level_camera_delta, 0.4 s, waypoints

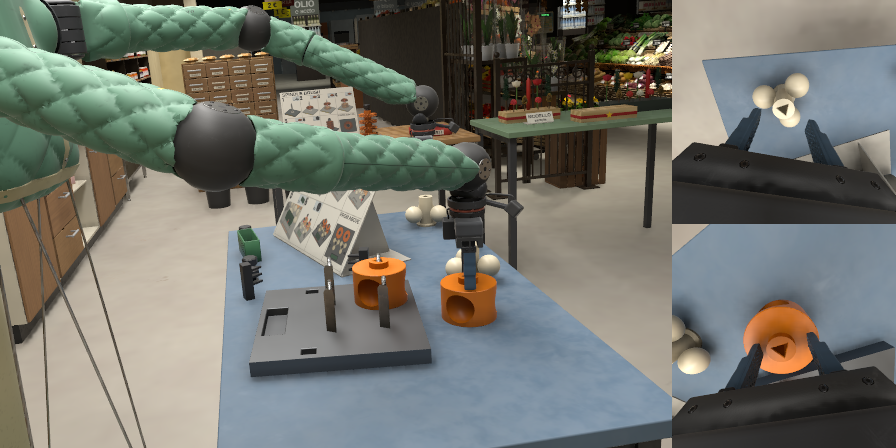R 214 451 1166, 0 100 0, -12 0 -99, 62. L 218 398 1806, 0 100 0, -16 0 -99, 62. Base. Camera 1354, -2 27 96, 100 8 0

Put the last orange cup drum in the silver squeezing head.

R500500500500500500464 L500500500500500500500 B500500500
